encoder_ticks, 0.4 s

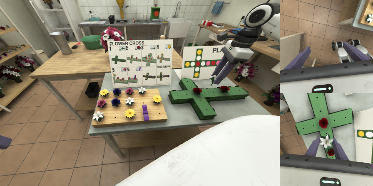R joints 90 96 -72 96 92 -108 -47, 323 -570 121, 0 0 -100, 73 -68 0, 48. L joints 110 69 -82 119 -70 109 -126, 352 308 175, 0 0 -100, 0 -100 0, 128. Torso joints 353. Base. Head -26 46. Camera 142 -35 427, 62 -30 -73, -44 -90 0
3067,3138,1232,3138,3094,821,1519,48,3297,2834,1115,3400,1250,3291,611,128,353,0,0,2048,1753,2577

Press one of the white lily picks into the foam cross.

3038,3153,1203,3155,3096,880,1521,39,3297,2834,1115,3400,1250,3292,611,128,353,0,0,2048,1754,2577
